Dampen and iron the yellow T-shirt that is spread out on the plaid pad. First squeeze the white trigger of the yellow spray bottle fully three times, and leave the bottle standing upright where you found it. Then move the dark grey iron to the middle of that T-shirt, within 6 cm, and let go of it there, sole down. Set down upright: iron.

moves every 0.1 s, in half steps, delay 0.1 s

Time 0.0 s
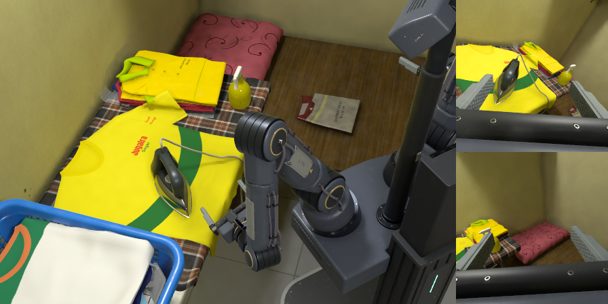C548 R624789607442508581581504558110e638715530 L478811490457517589582466546110e503727464

hold
R488506507498498499500
R469514513498494496497
R446524524496490495500
R427532533497486493500 L502498501
R417538538496484492500
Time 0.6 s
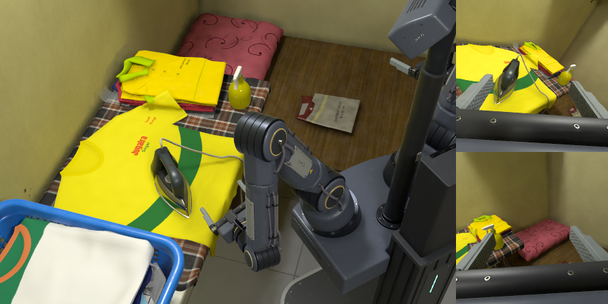C548 R614794611437511576577502564107e645716535 L478811490457517589582466546110e503727464

R413542540494484491495
R411542539495484489500
R408542540495484489500
R410540538494484491500
R408542540494482491496
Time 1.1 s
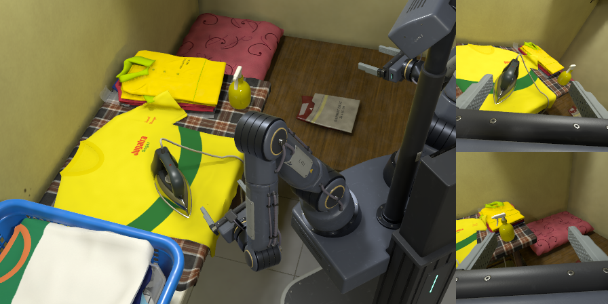C548 R592803620428520567568499573102e657721552 L478811490457517589582466546110e503727464

R408542540494482491500
R408540540495484489500
R411540539495484489500
R411540539494484491496
R412542538494484491500e470550581
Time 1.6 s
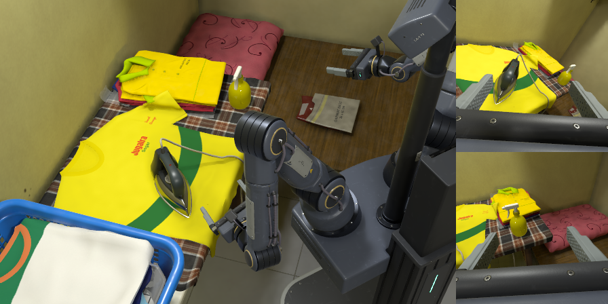C548 R566816631420530552554498584094e656736584 L478811490457517589582466546110e503727464

R411542539495484489500
R413540540495484489500
R413540540495482489495
R410542541494482491500
R413540540494484491500
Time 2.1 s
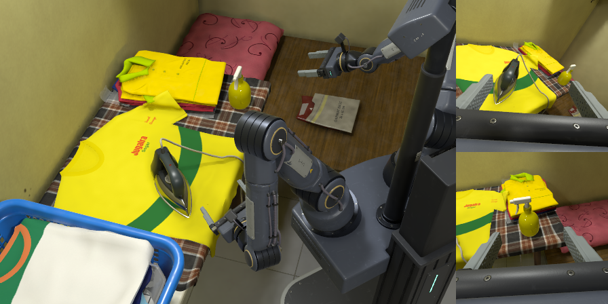C548 R544826640417539539542498591089e647747598 L478811490457517589582466546110e503727464

R413540540495484489500
R414540539497484491496
R414544539494484491500
R417546538494484491500e470642552
R421550539497488493500e452624536
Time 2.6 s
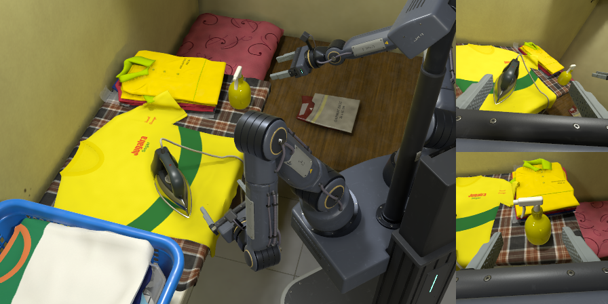C548 R519837649415548524527500596085e638771614 L478811490457517589582466546110e503727464

R427552531499494497497e436596520
R441548523e441568509
R458538516e455550503
R476524511e471528500
Re488510499
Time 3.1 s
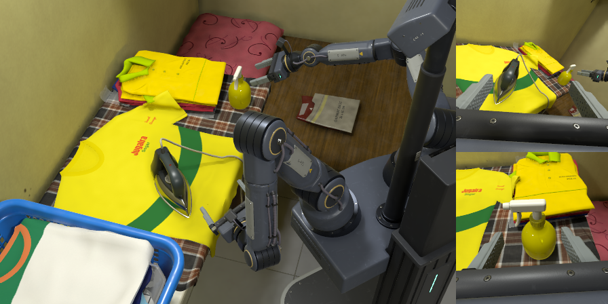C548 R503849655416550519523500597082e623796619 L477811490457517589582466546110e503727464

hold
hold
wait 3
R503496499
hold
hold
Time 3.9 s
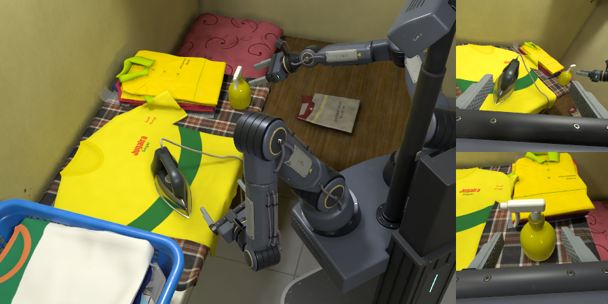C548 R503849656416550520523500597082e623796619 L478811490457517589582466546110e503727464

R498500499500502500500
R487508498500504500500
R472518498500508500503
R456528502500510500500
R448530506500510500493
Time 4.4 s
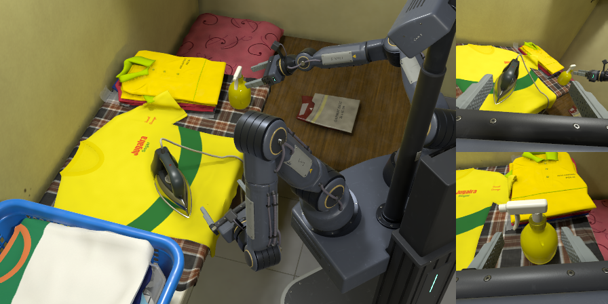C548 R499852656417550523527500596082e618794618 L478811490457517589582466546110e503727464

R451528508
R464522510500502500487
R474516509
R478512507
R489506502
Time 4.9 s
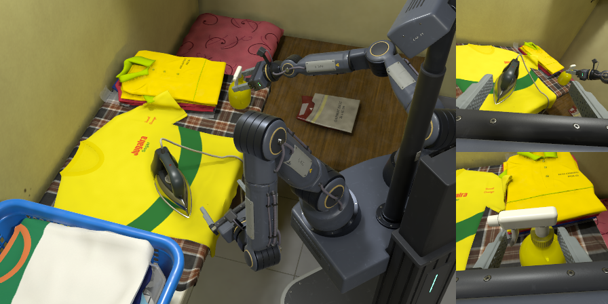C548 R488859658417550526530501595072e605802616 L477811490457517589582466546110e503727464

hold
R503498499
R503498499502500501486
hold
hold
hold
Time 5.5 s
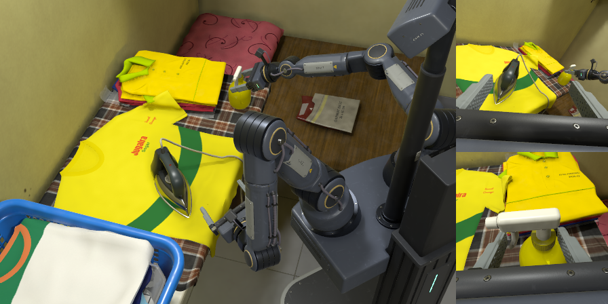C548 R487860658417550526530500595071e604804615 L477811490457517589582466546110e503727464

hold
hold
R503498499500500500490
R502498501
R502498501500500500490
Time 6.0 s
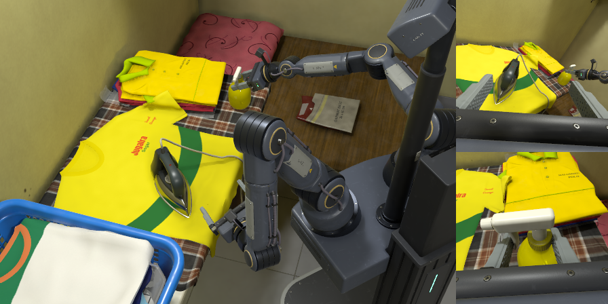C548 R487859658417550526530500595050e604804615 L477811490457517589582466546110e503727464

R504498508500500500490
R508500510
R506498509500500500490
R504498505500500500490
R502498501501500498490
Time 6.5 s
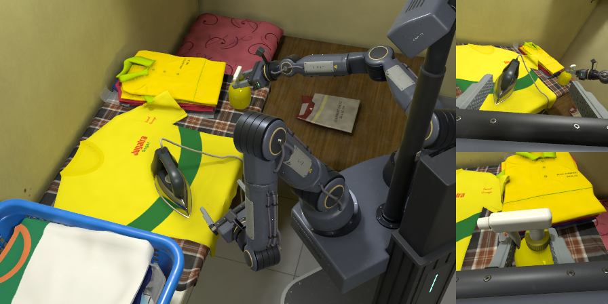C548 R487860660417550526530501595044e604806615 L477811490457517589582466546110e503727464

hold
hold
hold
R501498498502502501516
R501496496502502501520
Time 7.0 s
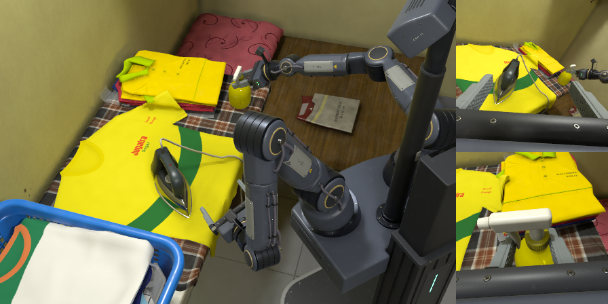C548 R487860660417550526530500595044e604806615 L477811490457517589582466546110e503727464

R499496490
R497498486500500500524
hold
hold
R503498499
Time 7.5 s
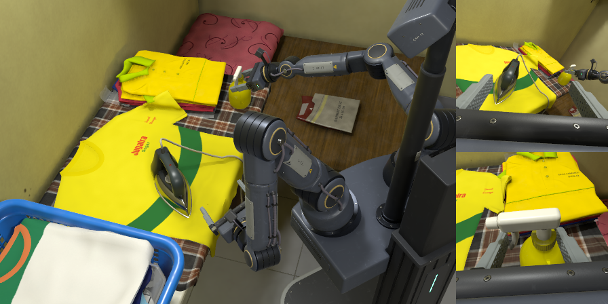C548 R487860658417550526531500595068e603804615 L477811490457517589582466546110e503727464

R501498498500500500480
R503498499
R503498502500500500474
R504498508
R507498512
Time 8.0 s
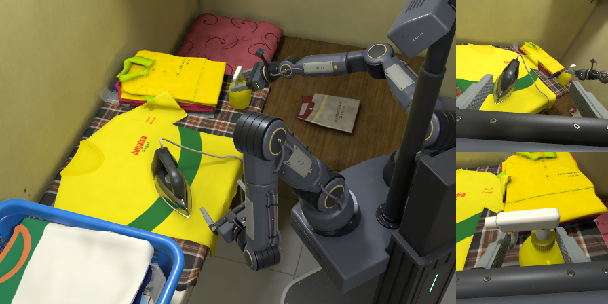C548 R487860659418550526531500595064e604804615 L477811490457517589582466546110e503727464

hold
hold
R502498501
R502498501500500500490
R503498499500500500490
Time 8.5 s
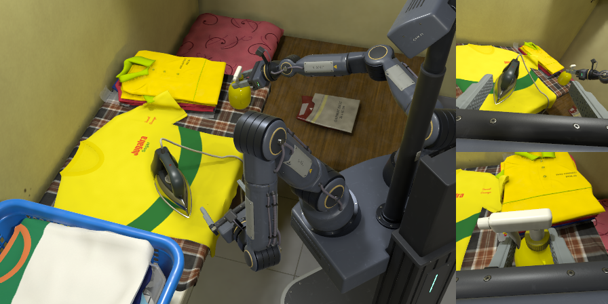C548 R487860660418550526530500595045e604806615 L477811490457517589582466546110e503727464

R503498499500500500490
hold
hold
hold
R503498499502500501516
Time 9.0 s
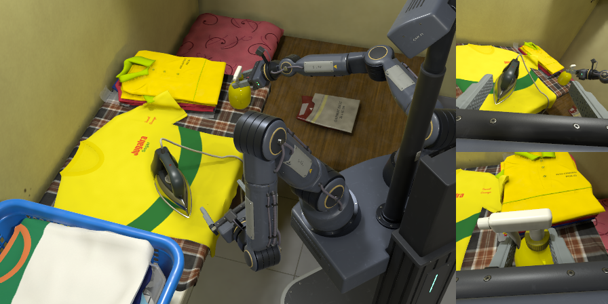C548 R487860660417550526530501595044e604806615 L477811490457517589582466546110e503727464

R501498498
R501498496500500500520
R498498492
R498498489500500500513
R499498490
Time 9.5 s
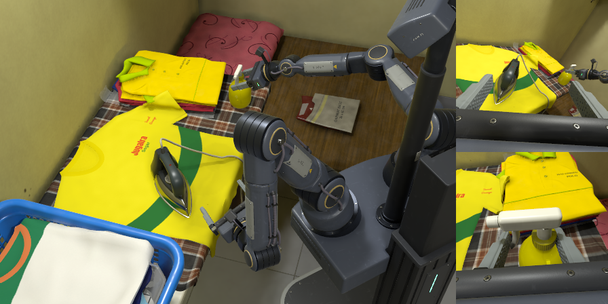C548 R487860659417550526530501595068e604805615 L477811490457517589582466546110e503727464

R502496494502500501480
R503498499
R502498504500500500474
R504498508
R506498509
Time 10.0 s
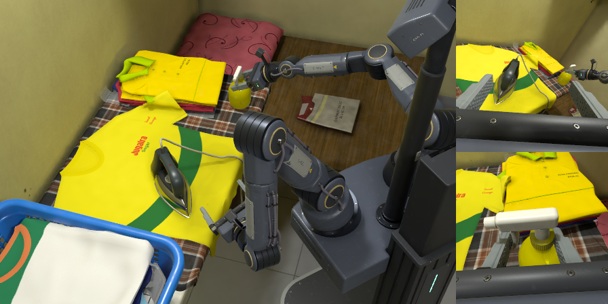C548 R487860659417550526530500595051e604804615 L477811490457517589582466546110e503727464

R507498507
hold
R502498501500500500496
R502498501500500500490
hold
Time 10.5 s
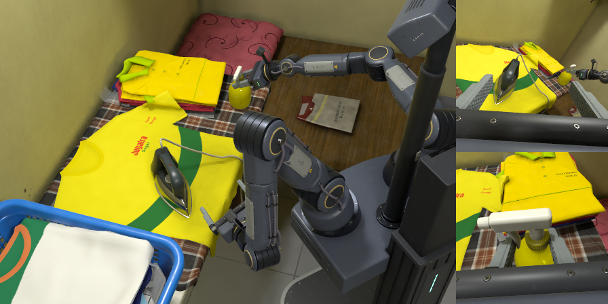C548 R487860660417550526530501595044e604806615 L477811490457517589582466546110e503727464

hold
R501498498503500499500
hold
hold
hold
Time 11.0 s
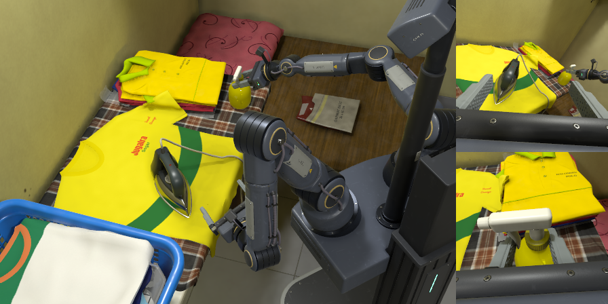C548 R487860660418550526530500595044e604806615 L477811490457517589582466546110e503727464

R501496498500500500516 L491506521490502501500
R501496496500500500528 L480514544480502501494
R498496492 L473520566470502502500
R499498487502500501534 L468522573463504502490
R499498490 L463524577461504501500
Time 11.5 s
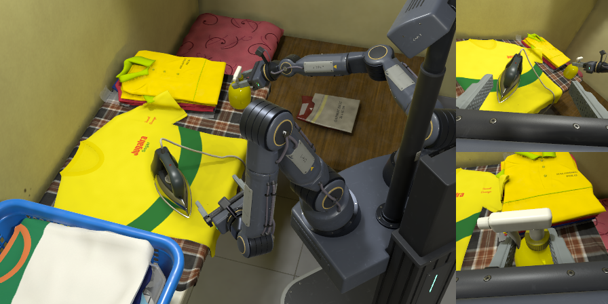C548 R487860659418550526530500595047e604804615 L472815501459531586583474549110e511721473

R503496495 L463524577461504501492
R513490494 L461526580461504501500
R528480490 L462524578460502502496
R543472486 L463524574460502502500
R552462479 L465522575460504502497
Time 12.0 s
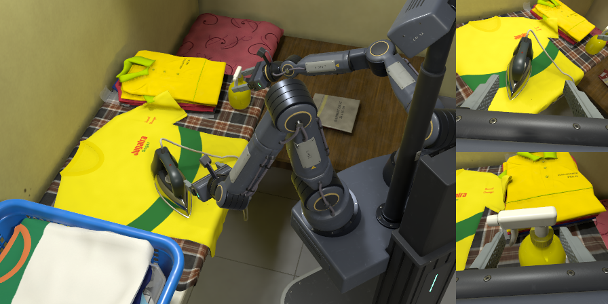C548 R490857657417550526530500595078e608796616 L461822521462559572585492552092e520718476

R552458479 L467520567466504501500
R548458482 L471516558470502502500
R542460484 L474514550476502501496
R531466487 L480508537480502501500
R517476492 L486504524487500501500
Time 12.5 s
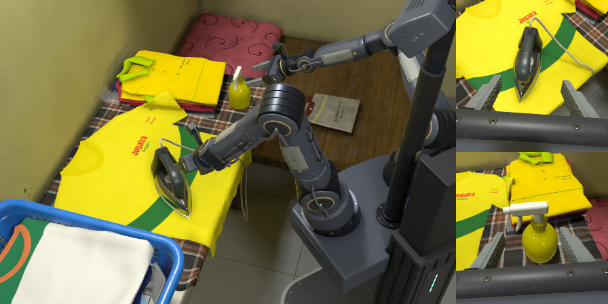C548 R503847653417550527530500595078e617780616 L453827537464576554587506549085e511721475

R513480494 L489504519490500501500
R513482494 L491506521490500501500
R513482494 L491504521490502501500
R513482494 L491504521490502501500
R513480494 L491508518490500501496
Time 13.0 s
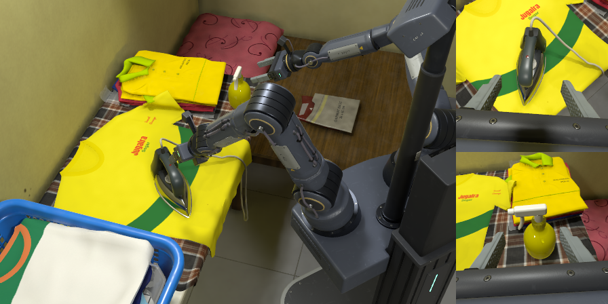C548 R506842652417550526530500595078e620775615 L450828543465581547588511547085e507722480

R514478493 L484514531483500501500e482506555
R516476494 L474524543476502501500e478510584
R513478494 L468532548472504503490e481516612
R508486496 L464544550474504502497e483526626
L466552547477502502500e484536621
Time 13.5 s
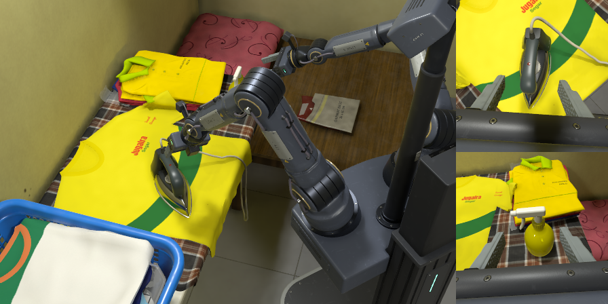C548 R509838651417550526530500595078e623771614 L444834552465588533588519543075e503724496

L473552533e479538585
L482540519e478530548
L492520504
L498504499
L503498499
